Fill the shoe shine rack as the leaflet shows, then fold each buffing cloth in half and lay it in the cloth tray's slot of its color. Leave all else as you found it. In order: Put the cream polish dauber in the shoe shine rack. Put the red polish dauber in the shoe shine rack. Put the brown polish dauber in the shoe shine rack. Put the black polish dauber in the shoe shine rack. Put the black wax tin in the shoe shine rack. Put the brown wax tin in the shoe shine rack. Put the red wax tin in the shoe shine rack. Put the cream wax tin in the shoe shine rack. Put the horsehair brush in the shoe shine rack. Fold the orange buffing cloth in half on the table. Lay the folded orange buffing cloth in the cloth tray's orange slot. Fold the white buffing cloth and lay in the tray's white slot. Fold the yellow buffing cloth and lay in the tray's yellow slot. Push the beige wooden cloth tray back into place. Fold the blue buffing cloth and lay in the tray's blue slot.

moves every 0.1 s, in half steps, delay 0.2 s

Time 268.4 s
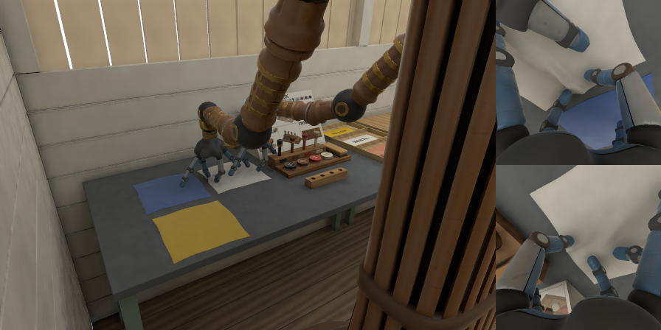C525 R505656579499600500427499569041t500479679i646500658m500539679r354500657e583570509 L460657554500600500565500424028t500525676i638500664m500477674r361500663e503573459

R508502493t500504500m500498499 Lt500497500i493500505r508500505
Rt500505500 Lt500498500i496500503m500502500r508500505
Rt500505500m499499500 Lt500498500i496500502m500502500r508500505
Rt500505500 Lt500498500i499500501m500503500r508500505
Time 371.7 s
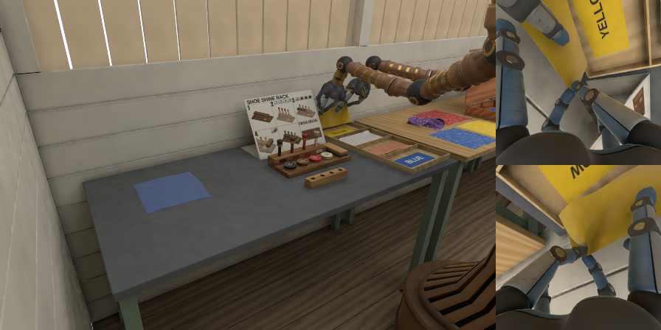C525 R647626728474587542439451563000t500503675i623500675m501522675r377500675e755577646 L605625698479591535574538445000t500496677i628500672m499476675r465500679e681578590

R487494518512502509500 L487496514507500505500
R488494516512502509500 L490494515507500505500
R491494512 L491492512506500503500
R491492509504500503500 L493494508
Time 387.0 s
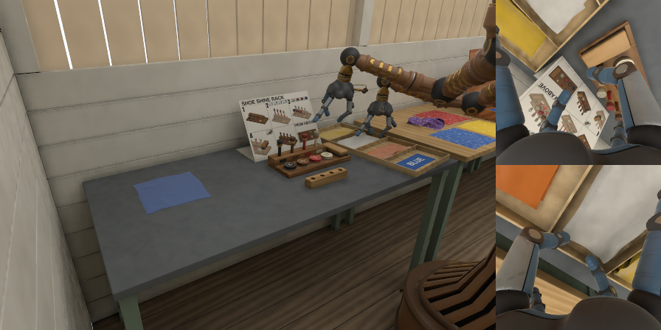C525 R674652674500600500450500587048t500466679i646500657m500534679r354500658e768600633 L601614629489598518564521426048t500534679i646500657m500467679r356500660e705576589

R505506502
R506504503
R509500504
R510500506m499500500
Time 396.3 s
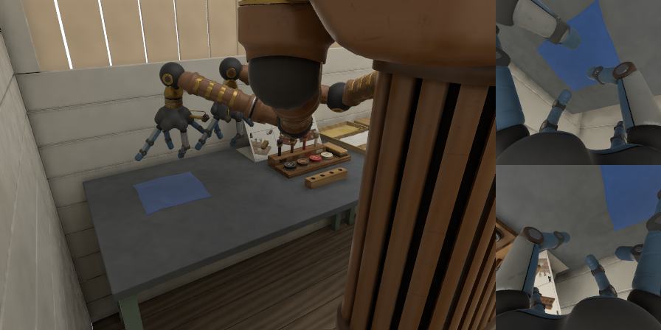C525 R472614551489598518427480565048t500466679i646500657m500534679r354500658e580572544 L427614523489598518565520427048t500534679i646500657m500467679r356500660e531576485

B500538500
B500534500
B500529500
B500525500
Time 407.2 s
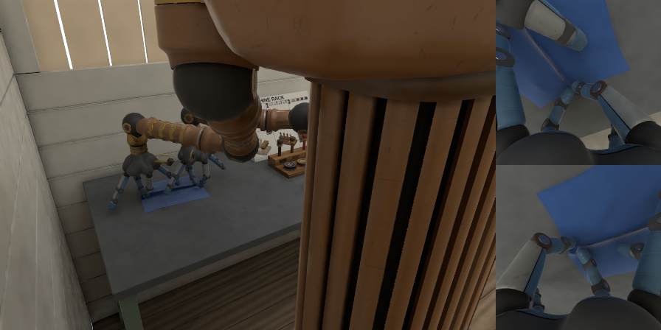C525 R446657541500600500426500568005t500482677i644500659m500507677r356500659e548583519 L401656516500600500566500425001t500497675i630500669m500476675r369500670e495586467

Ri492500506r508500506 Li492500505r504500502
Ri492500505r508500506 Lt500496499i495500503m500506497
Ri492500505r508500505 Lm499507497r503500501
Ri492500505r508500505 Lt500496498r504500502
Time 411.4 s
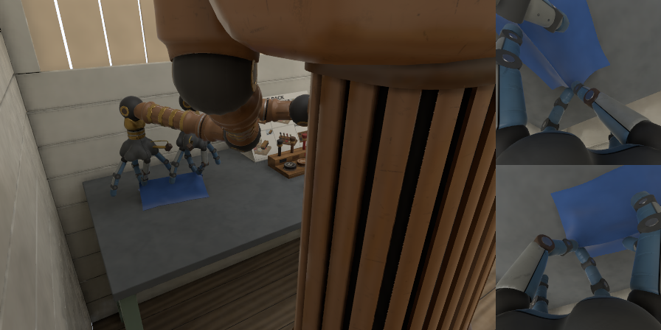C525 R446639541500600500426500568000t500486676i616500677m501504676r384500677e549573522 L401638516500600500566500425001t500495677i620500676m501475677r384500677e496575469

R501460497e495458498 L502460499e491460500
R501460497e495456498 L501458497e491458500
R502456499e495456498 L501456497e492456502
R502458499e495458498 L501458497e492458502
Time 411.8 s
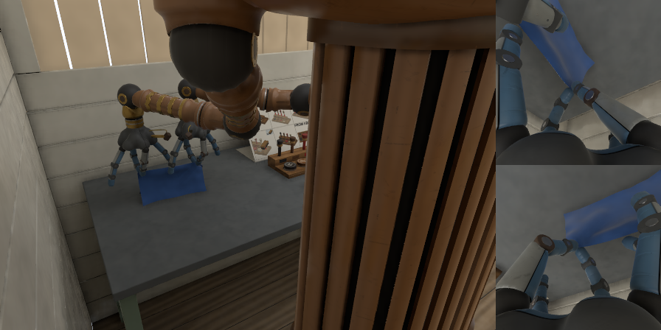C525 R446629541500600500426500568000t500486676i616500677m501504676r384500677e549564522 L401628516500600500566500425001t500495677i620500676m501475677r384500677e496566469

R501460497e495458498 L501460497e492460502
R501460497e493458499 L501460497e492460502
R501460497e495460498 L502462499e492460502
R501462497e494460497 L502462499e491460500
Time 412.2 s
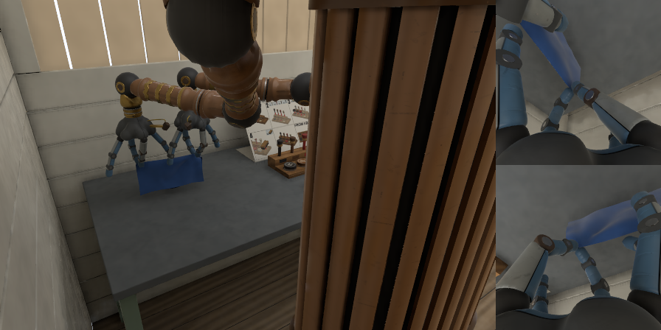C525 R446620541500600500426500568000t500486676i616500677m501504676r384500677e549555522 L401620516500600500566500425001t500495677i620500676m501475677r384500677e496557469

R502462499e494458497 L501462497e491460500
R502470499e494460497 L501470497e491462500
R501482497e494472497 L501482497e491474500
hold
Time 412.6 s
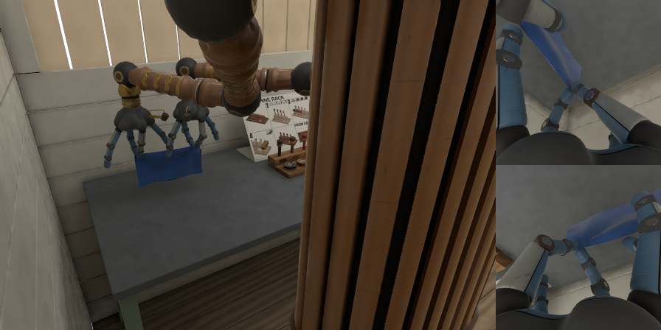C525 R446613541500600500426500568000t500486676i616500677m501504676r384500677e549547522 L401613516500600500566500425001t500495677i620500676m501475677r384500677e496549469

hold
R502498499
hold
hold
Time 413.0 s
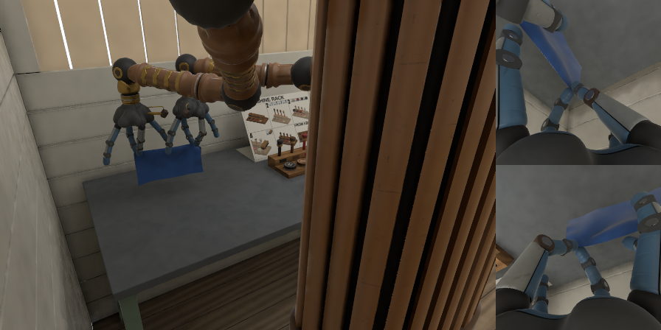C525 R446612541500600500426500568000t500486676i616500677m501504676r384500677e549546522 L401612516500600500566500425001t500495677i620500676m501475677r384500677e496548469

hold
hold
hold
hold
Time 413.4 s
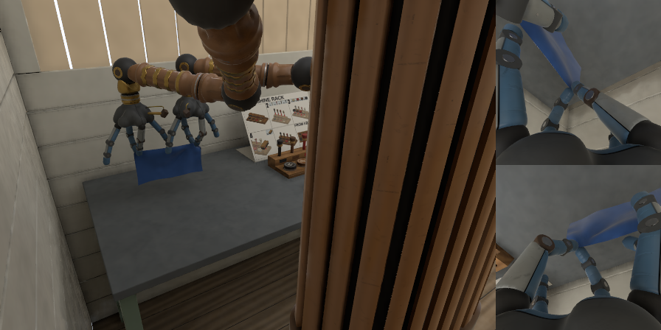C525 R446612541500600500426500568000t500486676i616500677m501504676r384500677e549546522 L401612516500600500566500425001t500495677i620500676m501475677r384500677e496548469

hold
hold
hold
hold
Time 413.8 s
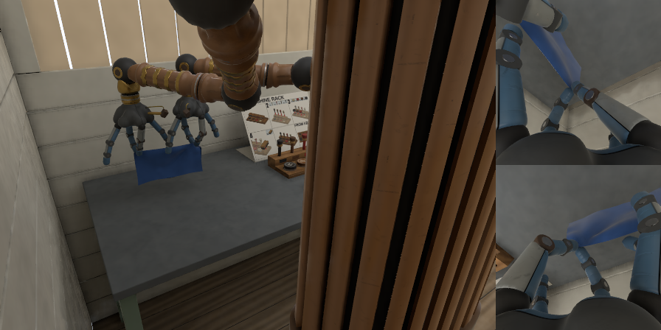C525 R446612541500600500426500568000t500486676i616500677m501504675r384500677e549546522 L401612516500600500566500425001t500495677i620500676m501475677r384500677e496548469

hold
hold
hold
hold
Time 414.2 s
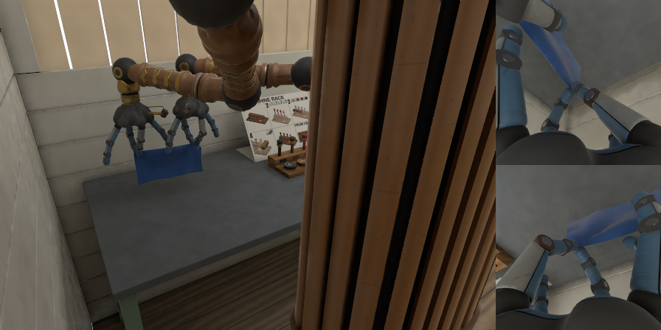C525 R446612541500600500426500568000t500486676i616500677m501504675r384500677e549546522 L401612516500600500566500425001t500495677i620500676m501475677r384500677e496548469

hold
hold
hold
hold
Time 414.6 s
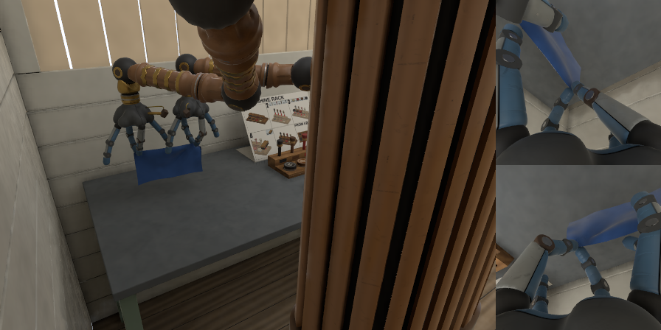C525 R446612541500600500426500568000t500486676i616500677m501504675r384500677e549546522 L401612516500600500566500425001t500495677i620500676m501475677r384500677e496548469

hold
hold
hold
hold
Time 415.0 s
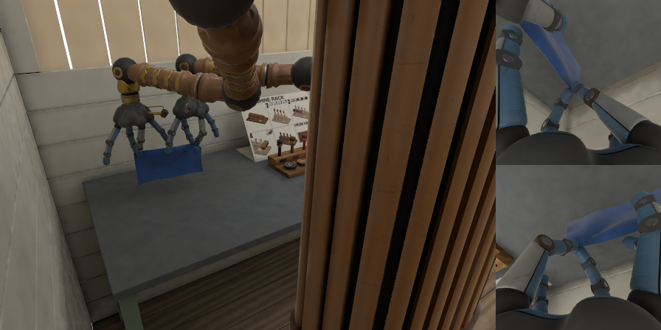C525 R446612541500600500426500568000t500486676i616500677m501504675r384500677e549546522 L401612516500600500566500425001t500495677i620500676m501475677r384500677e496548469

hold
hold
hold
hold
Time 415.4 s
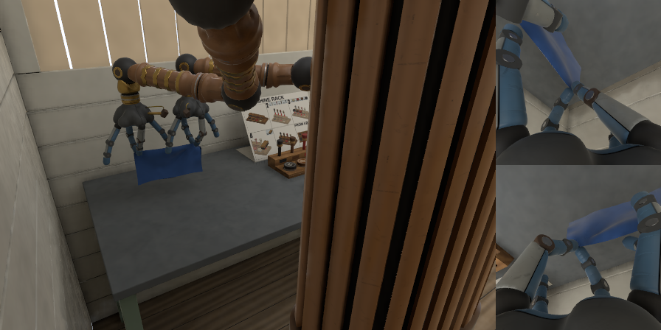C525 R446612541500600500426500568000t500486676i616500677m501504675r384500677e549546522 L401612516500600500566500425001t500495677i620500676m501475677r384500677e496548469

hold
hold
hold
hold
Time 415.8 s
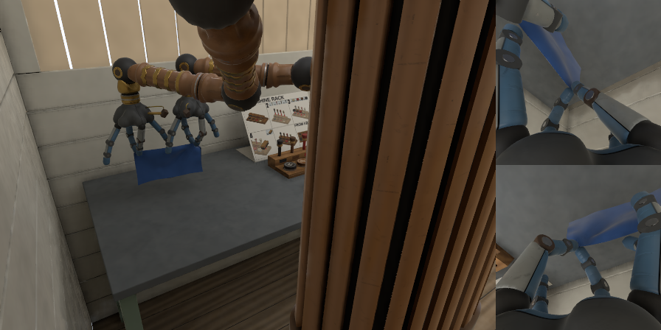C525 R446612541500600500426500568000t500486676i616500677m501504675r384500677e549546522 L401612516500600500566500425001t500495677i620500676m501475677r384500677e496548469

hold
hold
hold
hold
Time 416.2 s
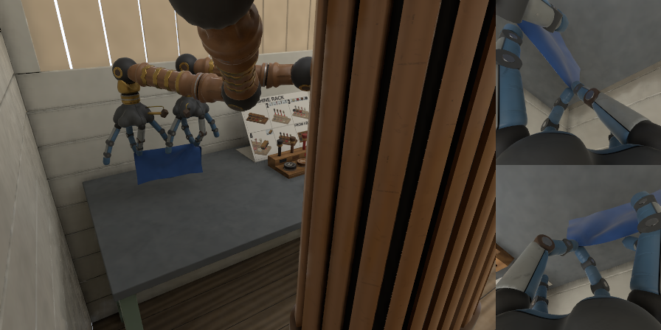C525 R446612541500600500426500568000t500486676i616500677m501503675r384500677e549546522 L401612516500600500566500425001t500495677i620500676m501475677r384500677e496548469

hold
R501494497 L501494497
R501484497e495482498 L501484497e492482502
R501468497e494466497 L502470499e491466500
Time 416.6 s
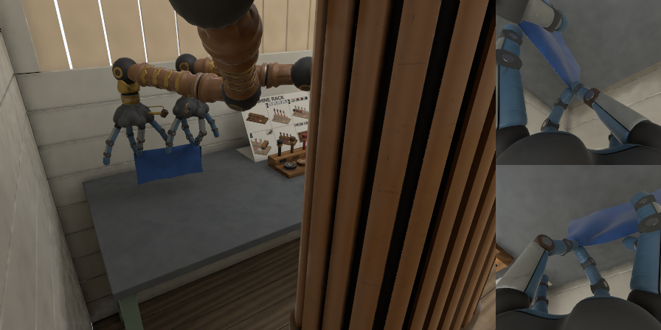C525 R446612541500600500426500568000t500486676i616500677m501503675r384500677e549546522 L401611516500600500566500425001t500495677i620500676m501475677r384500677e496548469

R502456499e494456497 L502456499e491456500
R503450496e493452499 L503448496e492454502
R503448496e494452501 L501446497e491452505
R501452497e493454499 L501454497e490456503
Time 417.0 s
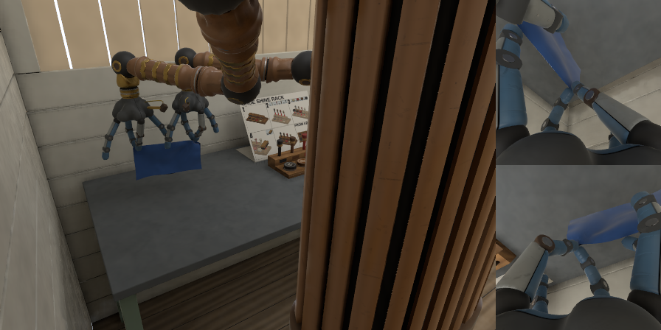C525 R446604541500600500426500568000t500487676i616500677m501502674r384500677e549538522 L401604516500600500566500425001t500495677i620500676m500475677r384500677e496540469

R502516499e492500493 L501518497e489504497
Re492530498 Le491532500
R501518497
hold
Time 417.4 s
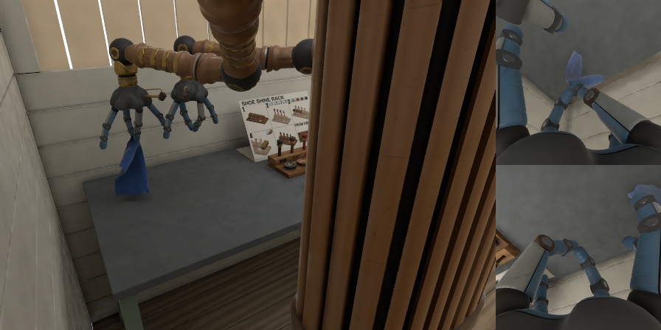C525 R447603541500600500426501568000t500486676i616500677m501502674r384500677e549537522 L402603515500600500566500425001t500495677i620500676m500475676r384500677e496539469

hold
Rt500497503i530500481m499506505r470500480
Rt500499503m499504505
Rt500501502
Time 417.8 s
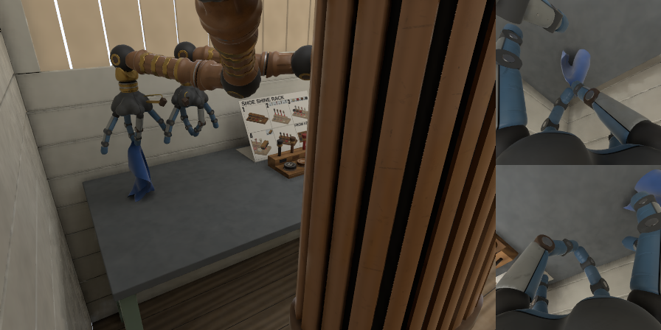C525 R446602541500600500426500568000t500486676i617500676m501502674r383500677e549537522 L402602516500600500566500425001t500495677i620500676m500475676r384500677e496539469

Rt500504501
Rt500505500
Rt500505500
Rt500506500
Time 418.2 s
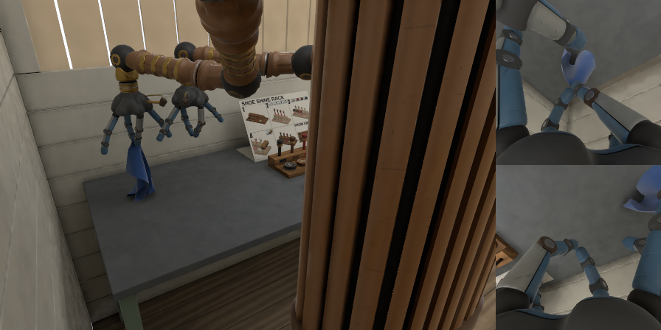C525 R446602541500600500426500568000t500488679i645500658m500506679r355500658e549537522 L401602516500600500566500425001t500495677i620500676m500475676r384500677e496539469

Rt500503499m500496498
Rt500506496i497500503m500490494r503500503
Rt500507495i493500506m500488493r506500505
Rt500510494i493500506m500485490r508500506
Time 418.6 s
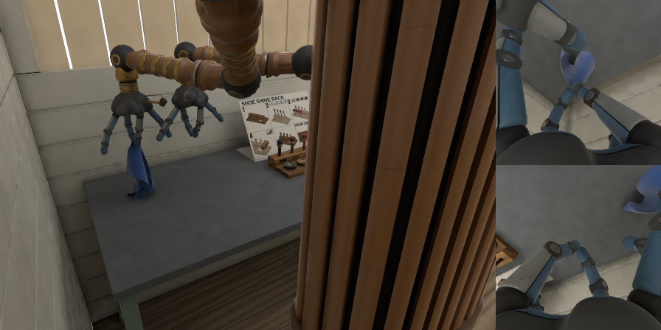C525 R446602541500600500426500568000t500491679i645500658m500507680r355500658e549537522 L402602516500600500566500425001t500495677i620500676m500475676r384500677e496539469

Ri492500506r508500506
Ri492500506m500486491r508500506
Ri492500506r508500505
Ri492500505r508500505
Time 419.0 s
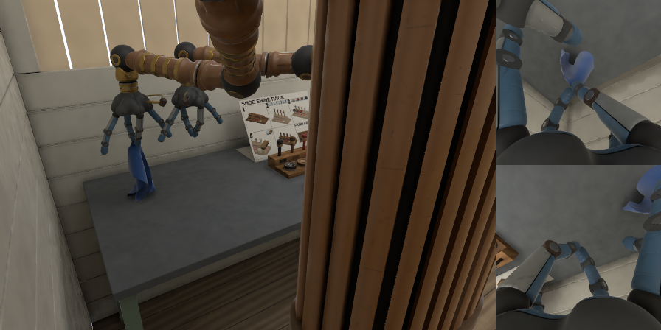C525 R446602541500600500426500568000t500491679i636500666m500506679r364500665e549537522 L401602516500600500566500425001t500495677i620500676m500475676r384500677e496539469

Ri492500505r508500505
Rr508500504
Ri493500504r508500504
Rr507500504
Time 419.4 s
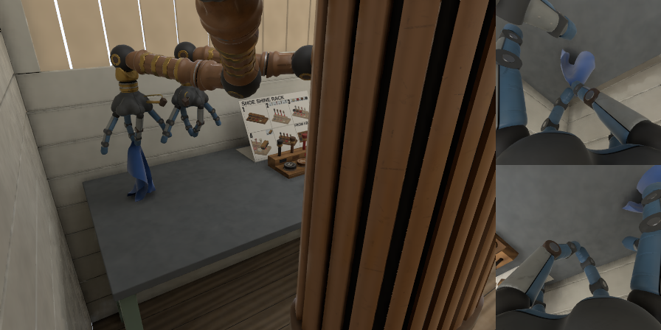C525 R446602541500600500426500568000t500491679i627500672m500506679r374500671e549537522 L402602516500600500566500425001t500495677i620500676m500475676r384500677e496539469

hold
Ri497500501r504500503
Rr504500502
Ri497500501
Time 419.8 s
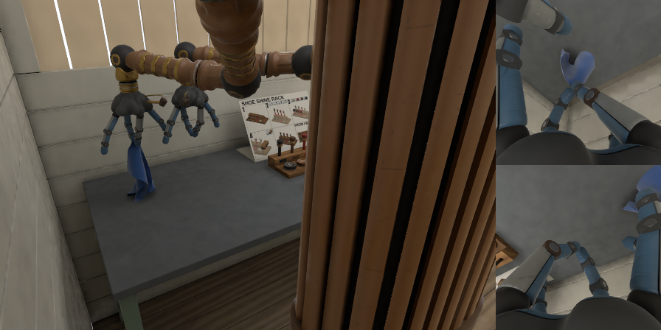C525 R446602541500600500426500568000t500491679i621500675m500506679r381500675e549537522 L402602516500600500566500425001t500495677i620500676m500475676r384500677e496539469

Ri496500501
Ri496500501
Ri498500501
hold
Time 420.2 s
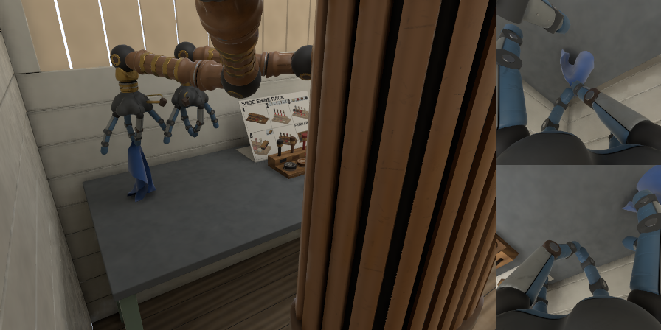C525 R446602541500600500426500568000t500491679i617500676m500506679r384500677e549537522 L402602516500600500566500425001t500495677i620500676m500475676r384500677e496539469

hold
hold
hold
hold
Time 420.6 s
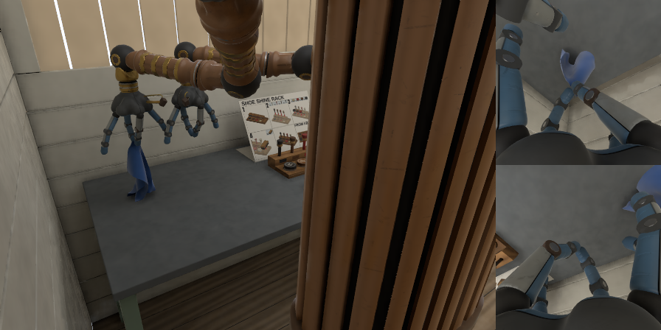C525 R446602541500600500426500568000t500491679i616500677m500506679r384500677e549537522 L402602516500600500566500425001t500495677i620500676m500475676r384500677e496539469

hold
hold
hold
hold
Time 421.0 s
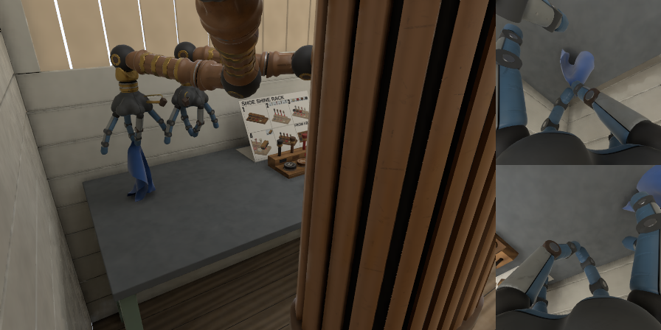C525 R446602541500600500426500568000t500491679i616500677m500506679r384500677e549537522 L402602516500600500566500425001t500495677i620500676m500475676r384500677e496539469

hold
hold
hold
hold
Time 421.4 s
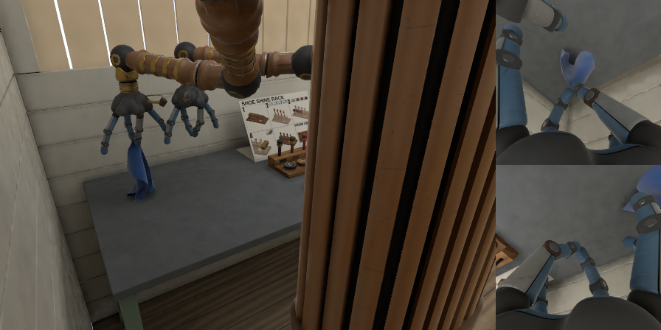C525 R446602541500600500426500568000t500491679i616500677m500506679r384500677e549537522 L402602516500600500566500425001t500495677i620500676m500475676r384500677e496539469

hold
R503494498t500508495m500487492 L501492497
R506490499t500498498i509500496m500499496r491500496 L502486499
R509484500501500502500t500483500i520500489m500520501r479500489 L503480498
R513478499t500472501i522500487m500530501r472500482 L503474498
R516474500503500501500t500477501i516500489m500529502 L505468497
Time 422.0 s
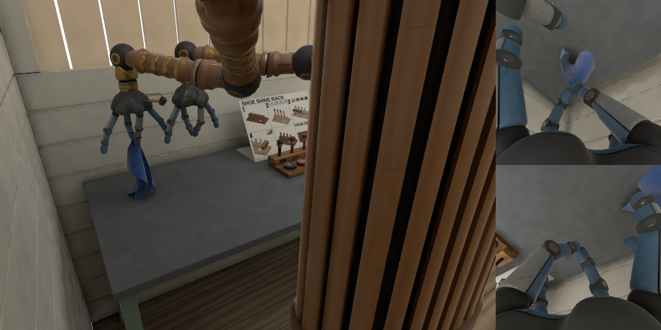C525 R447601541500600500426500568000t500490678i621500675m500507677r379500675e550537523 L402600516500600500566500425001t500495677i620500676m500475676r384500677e496538470

R519472501t500486500i511500491 L506466499501500502500
R520472503r496500496 L510466501
R523474503501500502500t500498500i509500492 L514468504502500499500
R526478506503500501500i507500494 L517474506502500499500
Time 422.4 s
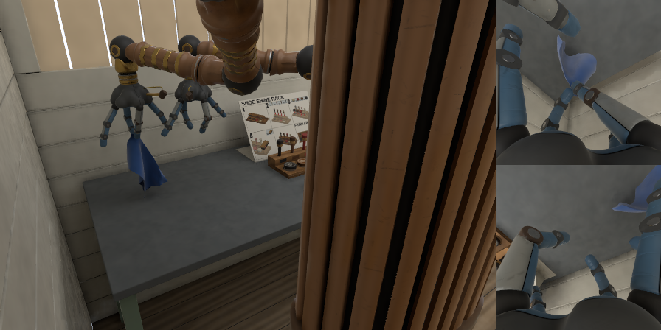C525 R451596542499600501426498568053t500463679i639500664m500536679r355500659e554537525 L402594516499600501566501425001t500495677i620500676m500475676r384500677e498536470

R528484509i505500496r496500496 L521480509
R529488511i503500497 L526484513e513486507
R530490513501500502500r495500496e524496510 L528486514501500502500e515486506
R530494513i501500499e525498509 L528488514
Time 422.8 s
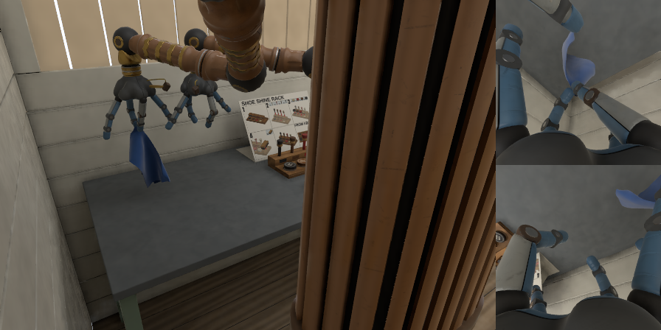C525 R456591544498600503426497568056t500462679i645500659m500537679r358500661e560538527 L407589518499600502566502425001t500495677i620500676m500475676r384500677e501534471

R530496513503500501500r497500497 L530492513
R530500513r500500499 L530494513
R530500513 L528494514502500499500
R530500513502500499500 L528496514
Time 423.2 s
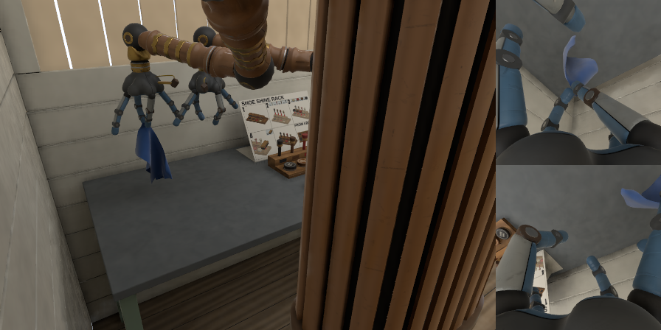C525 R463591548497600504426495567056t500462679i646500657m500537679r354500658e567539528 L414586522498600502566503425001t500495677i620500676m500475676r384500677e506534471

R529500511503500501500r499500500 L528496514
R530500513 L528496514501500502500
R528500514503500501500 L528498514
R528502514e524500505 L528500514
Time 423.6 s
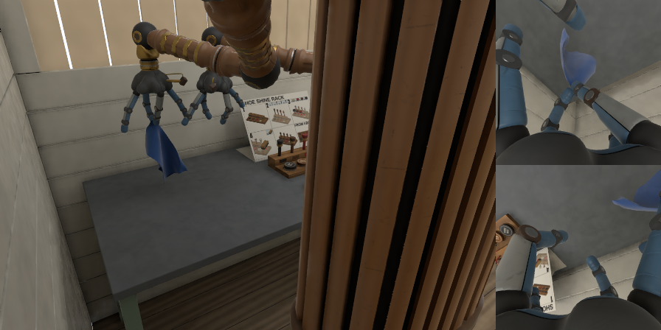C525 R470591552496600505426494567056t500462679i646500657m500537679r353500657e573541528 L420586526498600503566504425001t500495677i620500676m500475676r384500677e510533470

R529504511e524500505 L528500514502500499500e513492502
R527504512503500501500 L527498515e513490502
R526504510 L527498515503500501500e512494500
R527504512 L528500514
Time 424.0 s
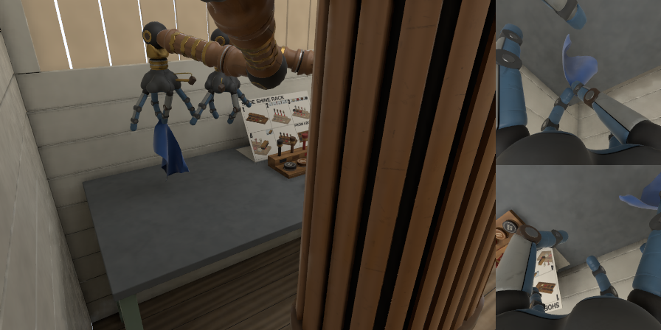C525 R476592555496600507426492567056t500462679i646500657m500537679r354500657e580542529 L426586530498600503566504425001t500495677i620500676m500475676r384500677e514533470

R527504512501500502500 L527502512
R524504510 L522502511
R518502508 L517500506
R512500505502500499500 L511500503
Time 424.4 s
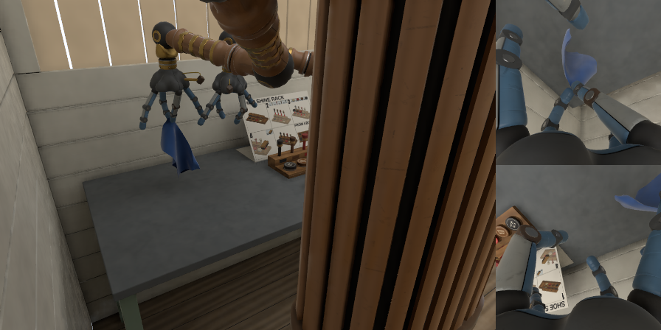C525 R482593558494600508426491567056t500462679i646500657m500537679r354500657e586544528 L432587533497600504566505425001t500495677i620500676m500475676r384500677e518533469

R507500501 L507500501
hold
L501498497
hold
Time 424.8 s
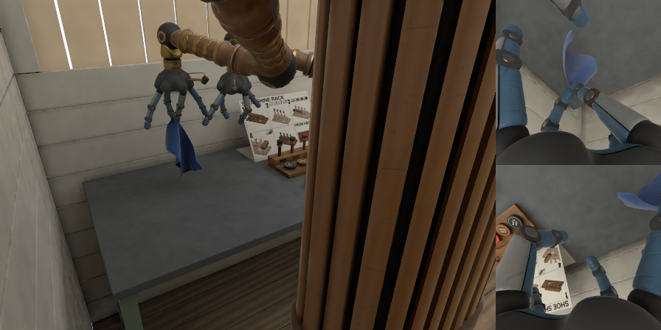C525 R484594560495599508426490567056t500462679i646500657m500537679r354500657e587544528 L434587535497600504566505425001t500495677i620500676m500475676r384500677e519533469

hold
hold
hold
hold
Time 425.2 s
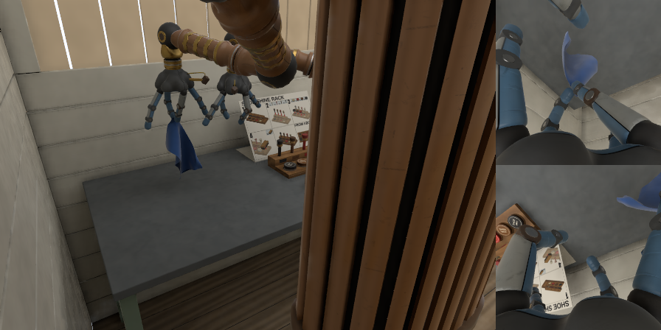C525 R484594560495600508426490567056t500462679i646500657m500537679r354500657e587544528 L434587535497600504566505425001t500495677i620500676m500475676r384500677e519533469

hold
hold
hold
hold
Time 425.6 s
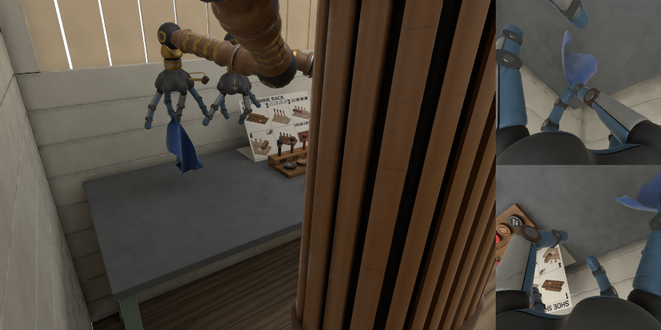C525 R484594560495600508426490567056t500462679i646500657m500537679r354500657e587544528 L434587535497600504566505425001t500495677i620500676m500475676r384500677e519533469

hold
hold
hold
hold
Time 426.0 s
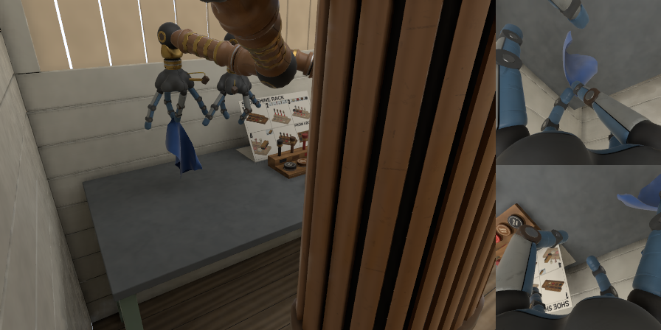C525 R484594560495600508426490567056t500462679i646500657m500537679r354500657e587544528 L434587535497600504566505425001t500495677i620500676m500475676r384500677e519533469

hold
R501498497 L501498497501496502500
R503498498 L502498499501492502500
R509498500 L504498500502488499500
R512500500 L507498501501484497500
R512500500 L508498502499478498500
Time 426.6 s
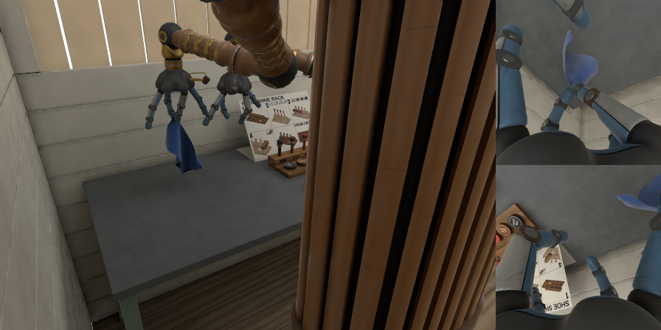C525 R485594560495599509426490567056t500462679i646500657m500537679r354500657e588544528 L435587535496600504569506428001t500495677i620500676m500475676r384500677e520532469

R513500499 L509498504500476500500
R516500500 L509498504500476500500e502482508
R516500500 L509498504500474500500
R513500499 L510498506500474500500
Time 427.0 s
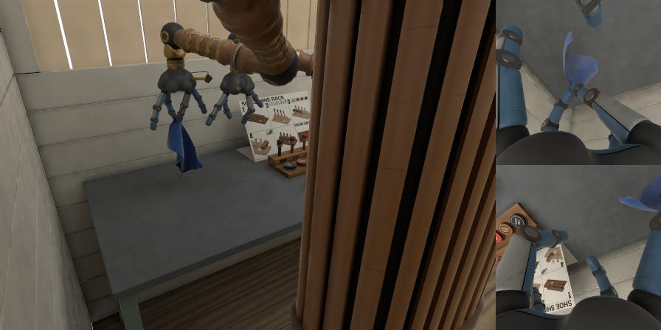C525 R489594561495599509426490567056t500462679i646500657m500537679r354500657e591545527 L437587537497600504581505442001t500495677i620500676m500475676r384500677e521530469

R513500499 L507500505500476500500
R513500499 L506500503501476497500
R513500499 L508498502501476497500
R513500499e511496503 L509498504500476500500
